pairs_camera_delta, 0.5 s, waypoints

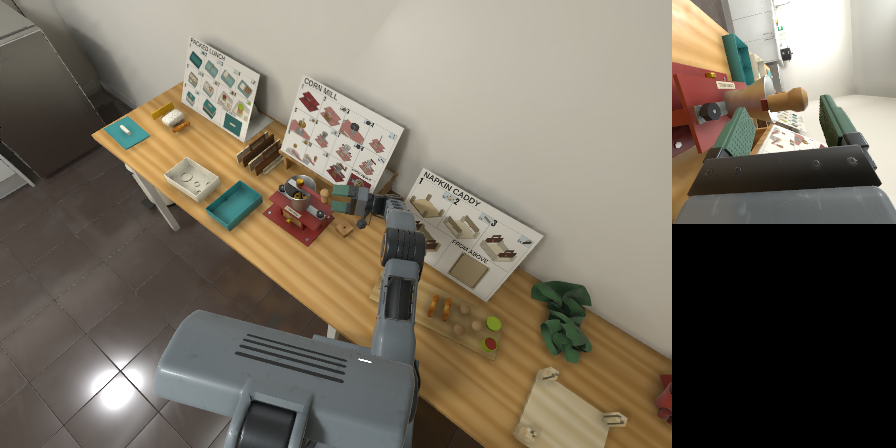R -1 -85 1129, -99 -14 2, 6 -52 -85, 80. Base. Camera 1121, 5 -52 -85

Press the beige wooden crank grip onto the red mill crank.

position x=-26 y=-6 z=-1 | base forward=+0 left=+0 turn_left=-0.1
